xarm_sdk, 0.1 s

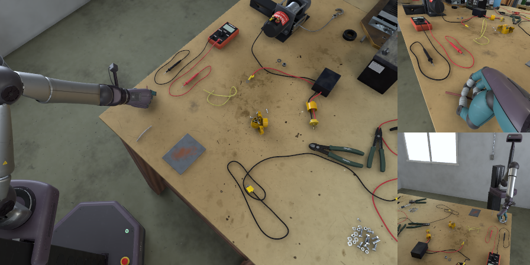R 534 -392 2, 51 -6 -86, -11 -99 1, 0, tips 18 38 106, 20 52 108, 6 45 62, -10 43 56, -22 42 51. Camera -154 -597 1036, 44 -1 -90, -4 -100 -1
arm.set_servo_cartesian([533.5, -392.1, 2.0, 179.5, -31.0, -5.9])
arm.set_gripper_position(0)
arm.move_thumb(18.3, 37.6, 106.0)
arm.move_index(19.7, 52.5, 108.0)
arm.move_middle(6.4, 45.2, 62.2)
arm.move_ring(-10.0, 42.8, 56.0)
arm.move_little(-21.6, 41.5, 51.3)

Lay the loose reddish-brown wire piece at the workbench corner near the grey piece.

arm.set_servo_cartesian([533.5, -392.0, -1.1, 179.5, -30.9, -5.5])
arm.set_gripper_position(3)
arm.move_thumb(18.3, 37.6, 105.5)
arm.move_index(19.7, 52.5, 107.5)
arm.move_ring(-10.1, 43.1, 55.8)
arm.move_little(-20.9, 41.4, 51.0)
